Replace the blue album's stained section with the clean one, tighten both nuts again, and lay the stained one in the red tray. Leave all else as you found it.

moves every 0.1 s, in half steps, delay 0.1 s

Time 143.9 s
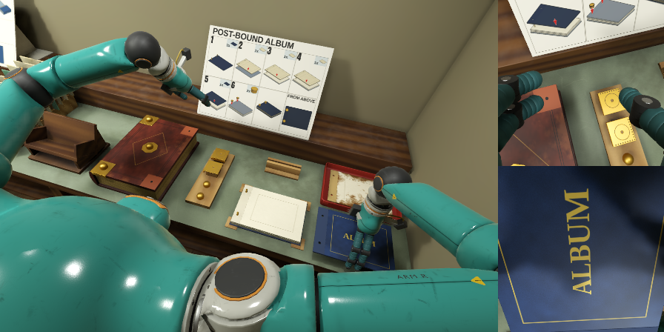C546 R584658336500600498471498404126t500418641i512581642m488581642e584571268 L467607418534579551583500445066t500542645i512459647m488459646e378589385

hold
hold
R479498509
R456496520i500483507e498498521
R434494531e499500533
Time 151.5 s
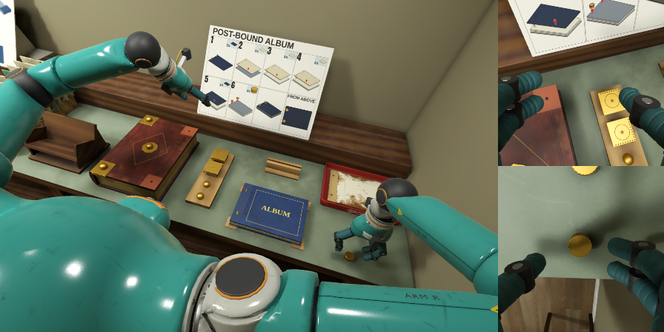C546 R581656326500600500598500481051t500462646i512530647m488530647e582568258 L468607418534579551583500445066t500542645i512459647m488459646e378589385

Rt500509498i500491498m500492498
R499502502t500505500i500497500m500497500
R499518502t500504501
R498534504t500503501i500500501m500500501
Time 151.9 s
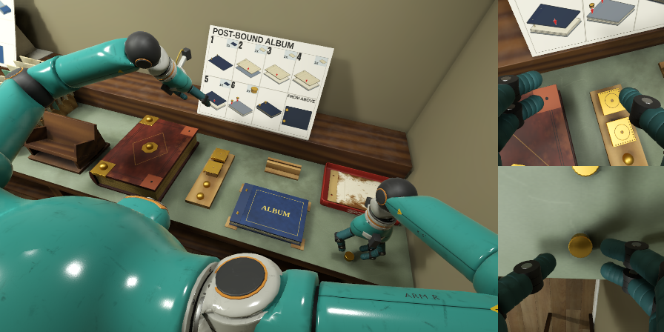C546 R581657326500600500598500481037t500470645i512525646m488525646e582568258 L468607418534579551583500445066t500542645i512459647m488459646e378589385

R499536502t500501500
R500530500t500505499i500495499m500496499
R500518500t500503500i500499500m500499500
Rt500504499i500497499m500497499
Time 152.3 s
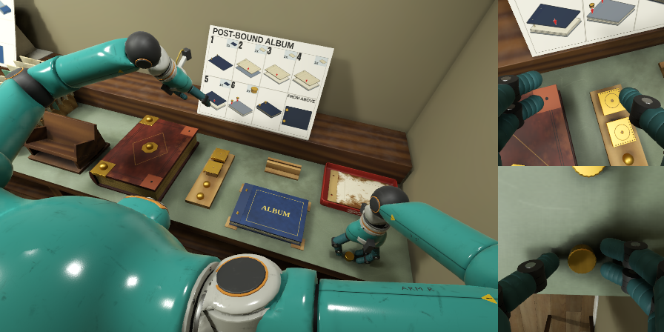C546 R580664327500600500598500480033t500473645i512523646m488524646e583570261 L468607418534579551583500445066t500542645i512459647m488459646e378589385

Rt500500501i500502500m500501500
Rt500503500i500497500m500497500
Rt500511501i500490501m500490501
hold
Rt500503500i500499500m500499500
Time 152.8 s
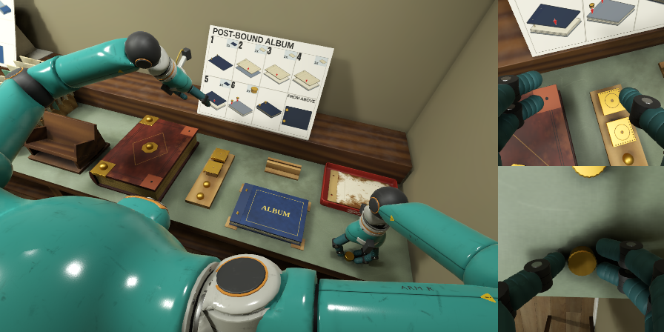C546 R581664327500600500598500480022t500480646i512519647m488519647e583570261 L468607418534579551583500445066t500542645i512459647m488459646e378589385

Rt500506497i500497498m500496498
Rt500510495i500494497m500492496
Rt500511495i500492497m500490496
Rt500510496i500492497m500489496
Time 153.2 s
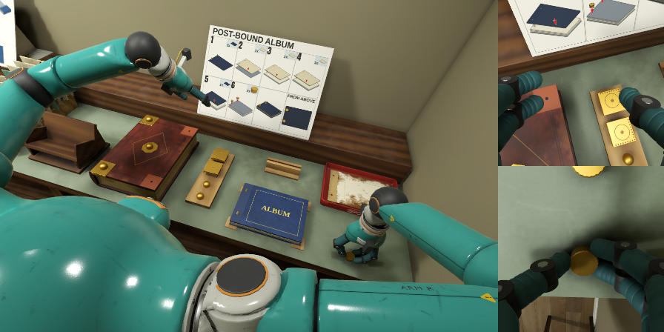C546 R581664327500600500598500480016t500483645i512516646m488518646e583570261 L468607418534579551583500445066t500542645i512459647m488459646e378589385

Rt500506498i500496499m500493498
hold
hold
R500476500
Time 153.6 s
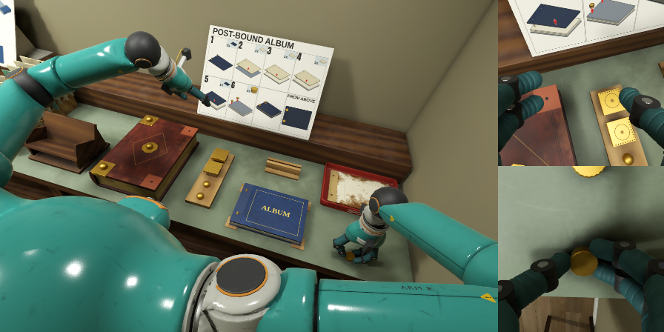C546 R581664327500600500598500480016t500483645i512515646m488518646e583570261 L468607418534579551583500445066t500542645i512459647m488459646e378589385

R496452500500496500500
R477436509500474500500
R454436519499450502500
R426456529499426502500
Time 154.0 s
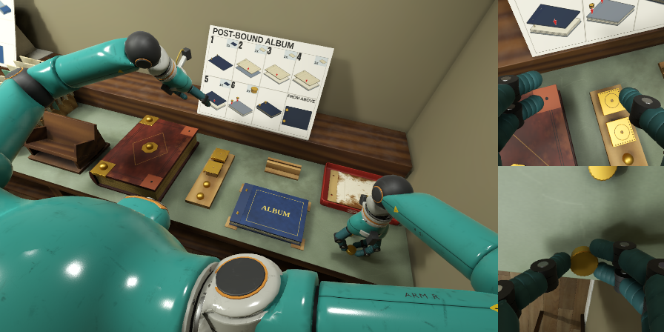C546 R577654328501600500600500494016t500483645i512515646m488518646e582568259 L468607418534579551583500445066t500542645i512459647m488459646e378589385

R406484537500408500500
R398496539500402500500
R396498540499402502500t500508497i500495498m500492497
R396498538499402502500t500509497i500494498m500491497e505516581
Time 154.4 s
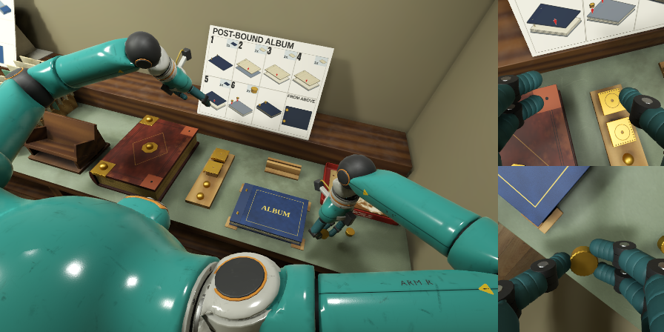C546 R557650335500600500582500558016t500483645i512515646m488518646e584570267 L468607418534579551583500445066t500542645i512459647m488459646e378589385

R396498538500400500500t500510497i500493498m500490497e497512591
R398496539502400501500
R396498538499402502500
R396496538499402502500t500510496
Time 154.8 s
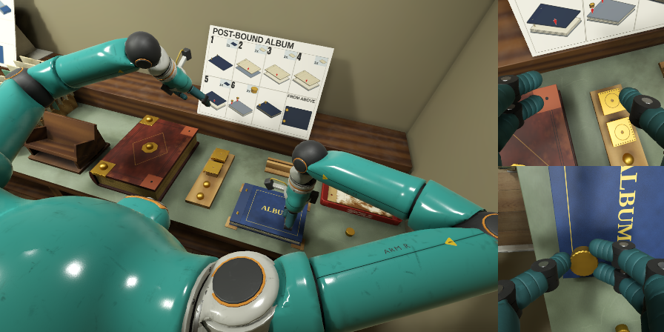C546 R535649344500600501520500598016t500483645i512515646m488517646e583573286 L468607418534579551583500445066t500542645i512459647m488459646e378589385

R398496539501400503500
R401498539502400501500e459514600
R410498534500404500500e454510593
R430498526500418500500e461508570
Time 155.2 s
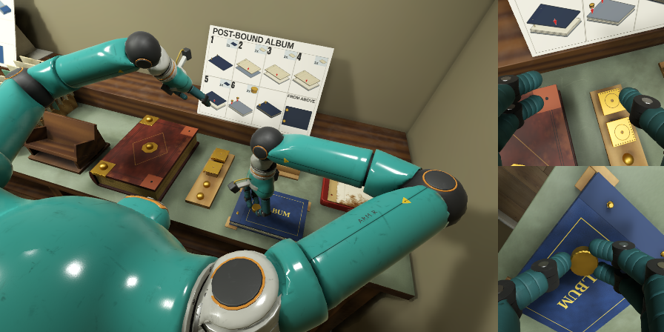C546 R513648352499600500448500586016t500484645i512515646m488518646e577578308 L468607418534579551583500445066t500542645i512459647m488459646e378589385

R450500519502436501500
R475498509502464501500t500508497i500495498m500491497
Rt500506498i500496499m500493498
R500500500
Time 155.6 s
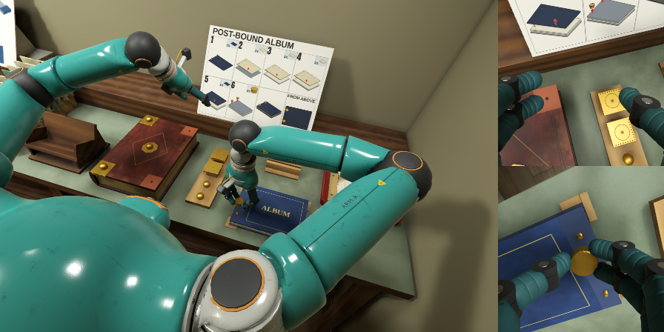C546 R504648355499600500420499560016t500483645i512515646m488518646e570579320 L468607418534579551583500445066t500542645i512459647m488459646e378589385

hold
R501502498500500500500
R499514493
R497530489498500499500
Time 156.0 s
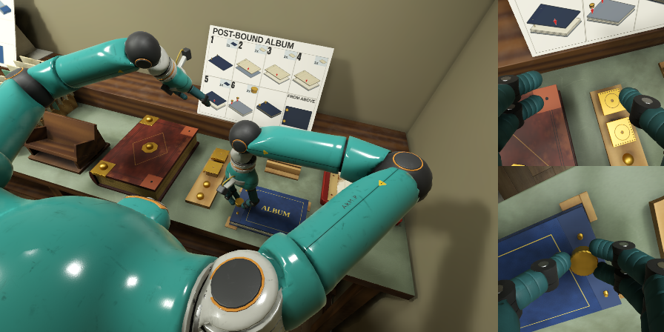C546 R504649354499600500420499560016t500483645i512515646m488518646e570580320 L468607418534579551583500445066t500542645i512459647m488459646e378589385

R495534488
R497528494
R497516496
hold
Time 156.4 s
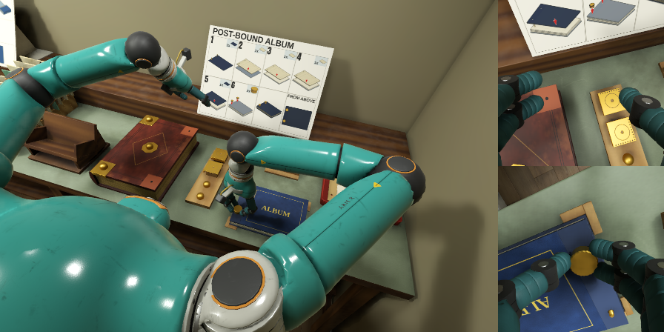C546 R503655353500600499420500560016t500483645i512515646m488518646e570583321 L468607418534579551583500445066t500542645i512459647m488459646e378589385

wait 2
R502500501
R502502501
R500504500
R500506500
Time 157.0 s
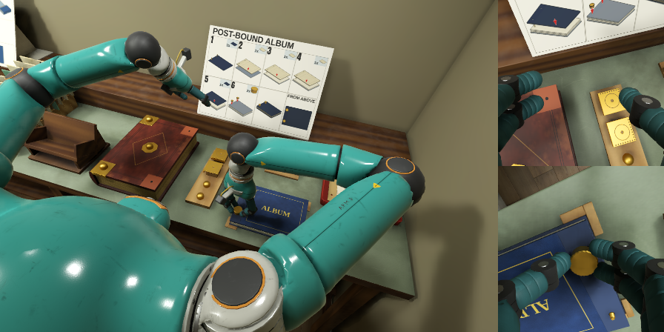C546 R504656353500600500420500560016t500483645i512515646m488518646e570583321 L468607418534579551583500445066t500542645i512459647m488459646e378589385

R500506500
R500506500
hold
Ri500496498m500492497
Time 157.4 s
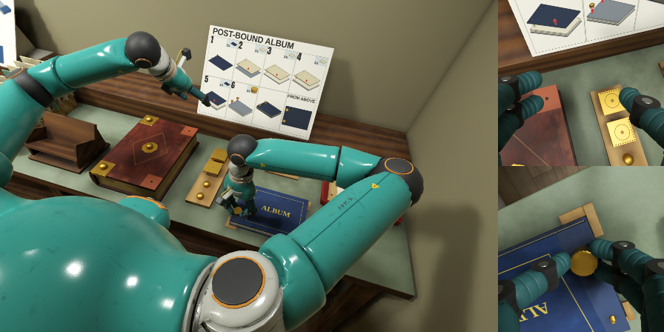C546 R504657353500600500420500560016t500483645i512515646m488518646e570584321 L468607418534579551583500445066t500542645i512459647m488459646e378589385

R501500498
hold
R501500498501506498500t500508497i500495498m500491497
R499500497501536498500t500511496i500493498m500489497
R498500499500568500500t500512495i500491497m500488496
R498500499500584500500t500514494i500490496m500486495
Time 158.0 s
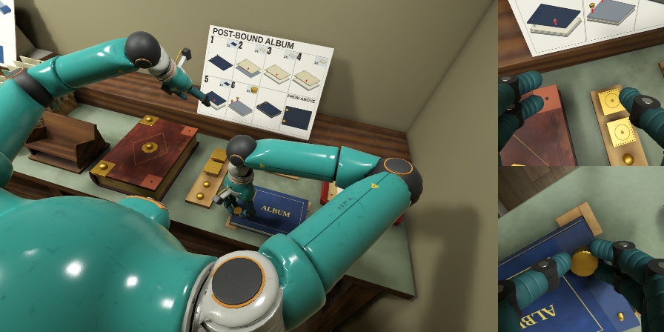C546 R503657353500600500432500573015t500484645i512515646m488518646e570584321 L467607418534579551583500445066t500542645i512459647m488459646e378589385

R500500500500588500500t500511495i500493497m500488495
R500500500500588500500t500509496i500494498m500489496
R500500500500590500500t500511496i500493498m500488496
R500500500500590500500t500512495i500491497m500487495
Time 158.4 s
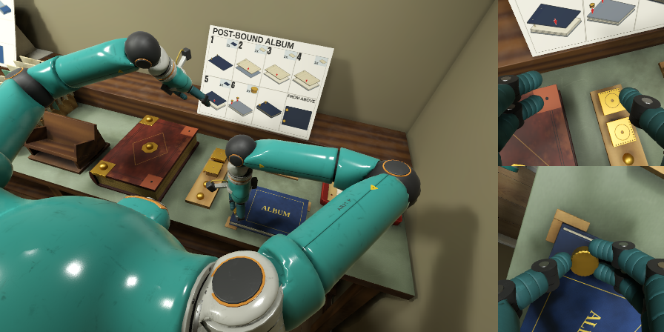C546 R503657353500600500490500600015t500484645i512515646m488518646e570586321 L467607418534579551583500445066t500542645i512459647m488459646e378589385

R500500500500588500500t500513494m500486495
R500500500500588500500i500490496
R501500498500588500500
R501500498500588500500
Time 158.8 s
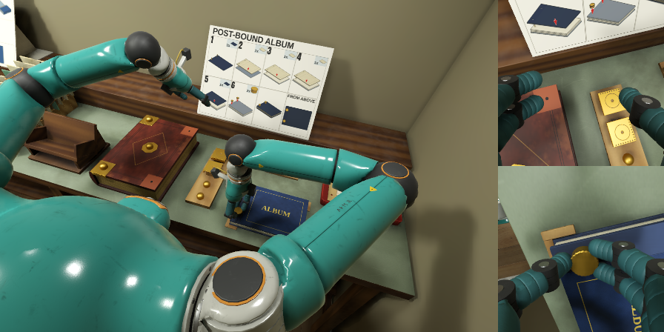C546 R503657353500600500553500585015t500484645i512514646m488518646e569587321 L467607418534579551583500445066t500542645i512459647m488459646e378589385

R501500498500588500500
R501500498500588500500
R501500498500588500500
R501500498500588500500
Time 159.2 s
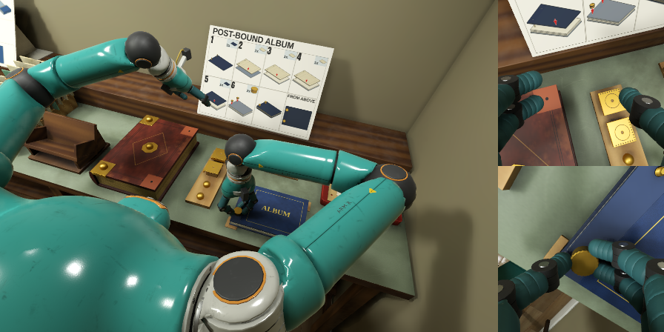C546 R503657354500600500594500535015t500484645i512514646m488517646e569589321 L468607418534579551583500445066t500542645i512459647m488459646e378589385

R502500496498588499500
R502502496500588500500
R502500496500588500500
R502500496500588500500
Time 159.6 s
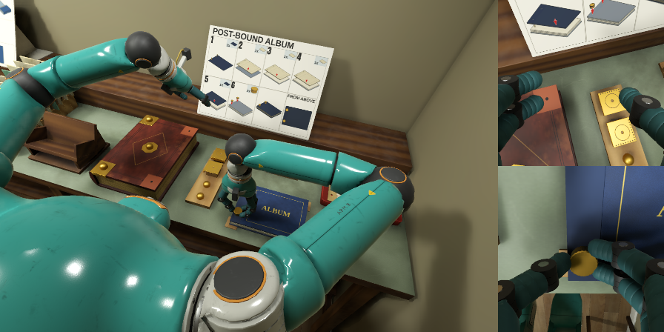C546 R503657354501600500595499470015t500483645i512514645m488517646e569591321 L468607418534579551583500445066t500542645i512459647m488459646e378589385

R500502496500588500500
R500500496500588500500
R500500496500588500500i500492497
R499500497500588500500
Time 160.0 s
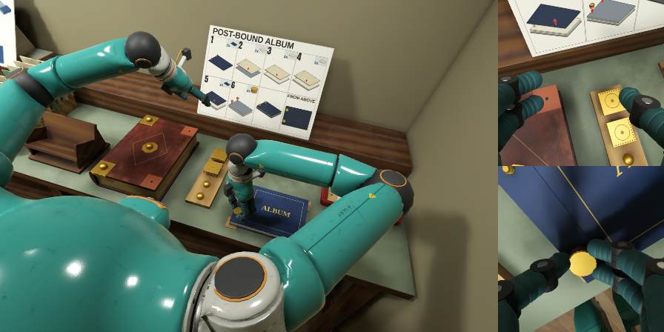C546 R504657354501600500557499418015t500483645i512513645m488516646e570592321 L468607418534579551583500445066t500542645i512459647m488459646e378589385

R499500497500588500500
R499500497500588500500
R499500497500588500500
R497500496500588500500
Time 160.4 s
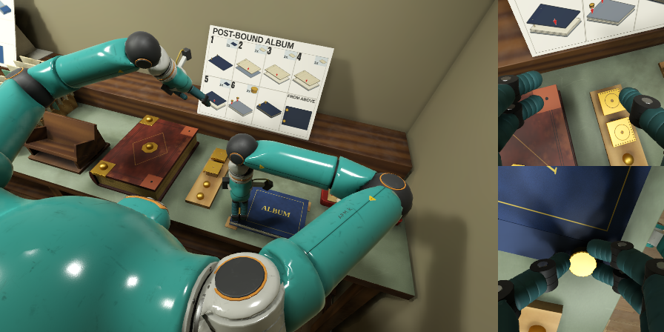C546 R504657354501600499495499400015t500483645i512513645m488516646e570594321 L468607418534579551583500445066t500542645i512459647m488459646e378589385

R497502496500588500500
R499500497502588501500
R499500497502588501500
R499500497500588500500
